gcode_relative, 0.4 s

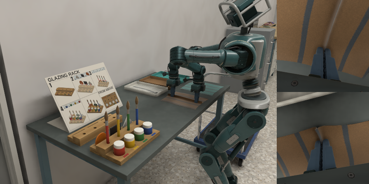R 427 31 13, 1 0 -100, -26 -97 -1, 2. L 256 83 13, 1 0 -100, -27 -96 0, 2. Base. Camera 85 1570 614, 34 -87 -35, -93 -36 -1

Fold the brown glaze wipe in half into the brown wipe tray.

T1 G91 G1 X-0.3 Y1.1 Z20.8 A0.0 B0.0 C0.0 S0.0
T2 G91 G1 X0.2 Y0.0 Z22.0 A0.0 B0.0 C0.0 S0.0
